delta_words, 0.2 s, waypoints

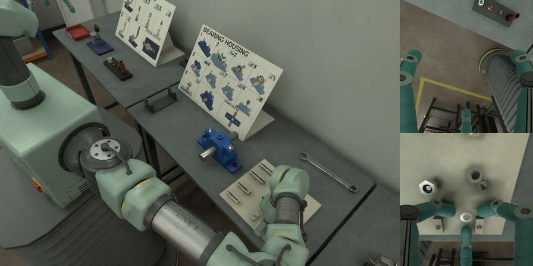R 212 791 333, 0 100 0, 17 0 -98, 36, tips 0 -26 132, 23 13 133, -23 13 132. L -584 467 1064, 0 100 0, 100 0 4, 142, tips 0 82 147, 71 -41 147, -71 -41 147. Base. Camera 792, 0 75 67, 100 0 0

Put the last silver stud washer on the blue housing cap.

R down 3 tipaway 0 close 6t500506501i496498500m504498501 L left 1 B500500500
